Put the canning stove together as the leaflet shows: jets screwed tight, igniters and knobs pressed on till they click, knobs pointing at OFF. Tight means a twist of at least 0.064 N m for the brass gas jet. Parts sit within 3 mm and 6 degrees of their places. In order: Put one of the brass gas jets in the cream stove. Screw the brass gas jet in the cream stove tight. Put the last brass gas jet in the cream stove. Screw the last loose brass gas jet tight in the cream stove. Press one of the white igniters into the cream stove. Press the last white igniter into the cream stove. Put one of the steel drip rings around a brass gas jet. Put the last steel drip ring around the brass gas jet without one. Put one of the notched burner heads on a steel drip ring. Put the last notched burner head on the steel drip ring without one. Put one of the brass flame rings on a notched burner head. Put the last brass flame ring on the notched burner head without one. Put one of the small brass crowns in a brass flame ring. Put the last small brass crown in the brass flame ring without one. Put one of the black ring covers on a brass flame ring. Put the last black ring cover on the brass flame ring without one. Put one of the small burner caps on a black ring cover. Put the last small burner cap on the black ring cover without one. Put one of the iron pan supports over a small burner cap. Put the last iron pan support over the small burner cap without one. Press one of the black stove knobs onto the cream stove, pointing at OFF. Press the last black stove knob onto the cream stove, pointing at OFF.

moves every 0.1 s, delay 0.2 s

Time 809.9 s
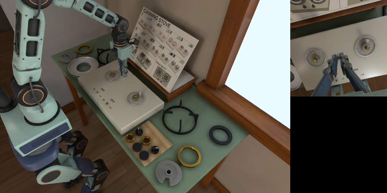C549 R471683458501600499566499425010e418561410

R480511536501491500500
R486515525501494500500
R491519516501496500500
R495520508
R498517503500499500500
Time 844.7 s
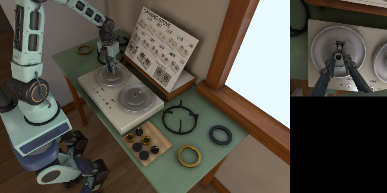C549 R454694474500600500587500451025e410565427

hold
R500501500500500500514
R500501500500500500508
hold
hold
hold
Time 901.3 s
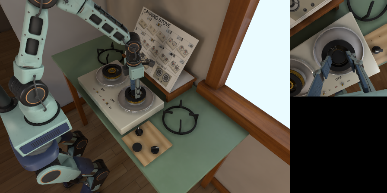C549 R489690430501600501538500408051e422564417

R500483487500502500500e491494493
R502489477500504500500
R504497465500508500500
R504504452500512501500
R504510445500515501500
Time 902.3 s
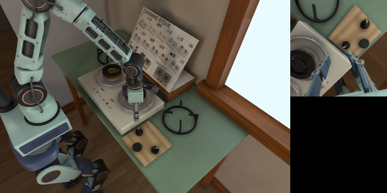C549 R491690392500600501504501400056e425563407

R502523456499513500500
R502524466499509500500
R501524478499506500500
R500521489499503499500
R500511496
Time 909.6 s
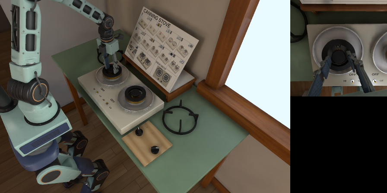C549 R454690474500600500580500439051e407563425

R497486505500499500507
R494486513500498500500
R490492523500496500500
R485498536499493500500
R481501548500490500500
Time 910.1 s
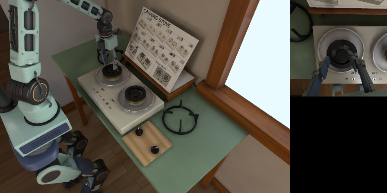C549 R452685479500600500582500442058e406563425

R477506555500487500500
R475509557500485500500
R474510559501484500500
R474509557501485500500
R476510555501485500500
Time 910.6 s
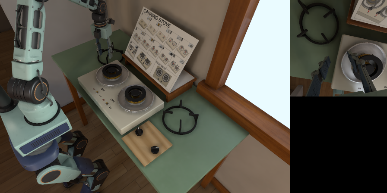C549 R440688508500600499593500464058e405573442

R477513553501486500500e495531533
R481515547501489500500
R484515537501492500500
R491515524502495500500
R495515515
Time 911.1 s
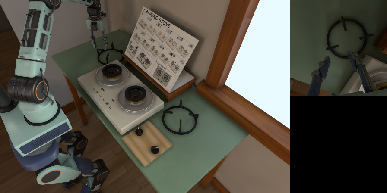C549 R429695535500600499599500486058e404589459

R498509507501499500500
R499503502
hold
hold
R501507499
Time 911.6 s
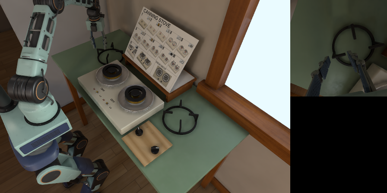C549 R427699539500600500599500488058e404593462

R501513499
R500513500
R499509500500500501460
R500504500500500501460
R501501500501500500460
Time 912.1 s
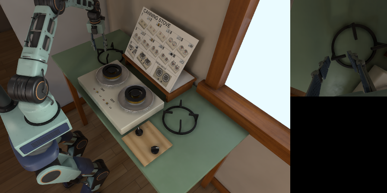C549 R427704538500600500599500488057e404595463

R500500500501500500460
R500500500500500500490
R500500500500500500490
R500500500500500500490
hold
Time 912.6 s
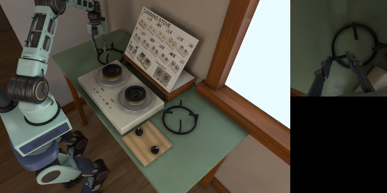C549 R427704538499600500599501488047e404595463

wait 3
R500486499
R500471499
R501454500
R500445499500500498500
R498447498
R495456495
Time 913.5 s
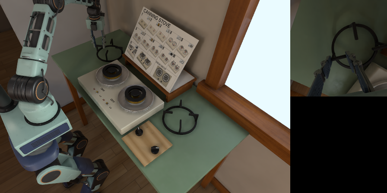C549 R427691538499600500599501488047e404588458

R491466487
R489472477
R492478465
R499483455
R508490445499500499500
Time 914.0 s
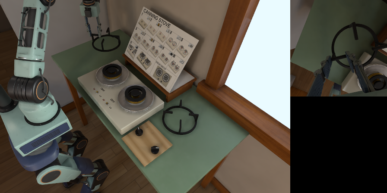C549 R423671531499600501599501488047e400575446

R514494438
R518497436
R520500437
R522503441498500498500
R522506448
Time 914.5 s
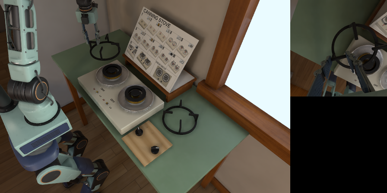C549 R429668499500600502599501488047e399560421

R517509461
R513513472
R507519486
R503524495
R500524499e501504515
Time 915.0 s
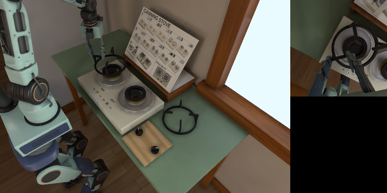C549 R438674476500600501599500488047e400558412

R500519500
R500509500
hold
R500498500
hold
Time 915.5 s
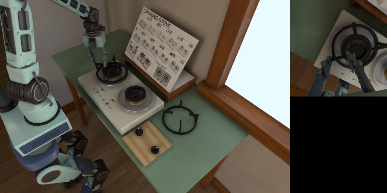C549 R438684476500600500599500488047e401559418

R500499500
R500500500
R500501500501500500500
R500506500
R501510499
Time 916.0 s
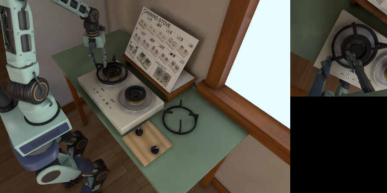C549 R438684476500600501599500488047e401559418

R500510499
R500507500
hold
hold
R500499500
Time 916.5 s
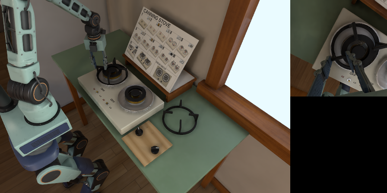C549 R438688476500600501599500488047e402560420

hold
hold
hold
R500500500500500500515
R500500500500500500509
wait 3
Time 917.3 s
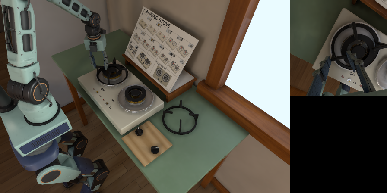C549 R438688476500600501599500488056e402560420

hold
R500492500
R501483499500500500503
R506481494500502500500
R513485489500504500500
R525491480500508500500
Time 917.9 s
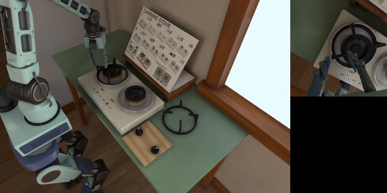C549 R439683475500600501599500487059e401559416

R537495471499512500500
R545499465499515500500
R550501462500518500500
R551503460500521500500
R551504459500523500500
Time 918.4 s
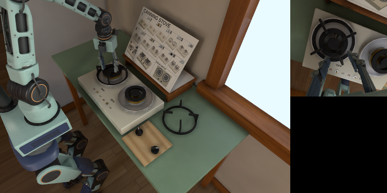C549 R459680459500600501593501464059e406558412

R550505460499523500500
R550506461499524499500
R551507460499525499500
R551506460500525499500e528513510
R551505460500525499500
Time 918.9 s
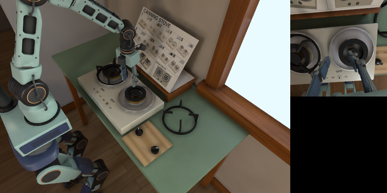C549 R487683437499600501568501427059e419563415

R551504459500525499500
R551505459499525499500
R550505460499524499500
R550506461500523499500
R549506460500522499500
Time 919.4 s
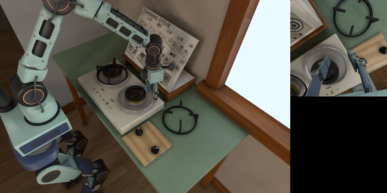C549 R514686415500600500528500404059e438573417

R548508460500520499500
R545511463500517499500
R537516471500514499500
R528520478500510499500
R517521488500506499500
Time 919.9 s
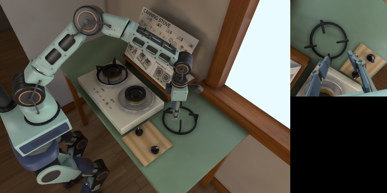C549 R537690396499600500495500400059e455586413

R508519495500504499500
R503511499
hold
R500500500
hold
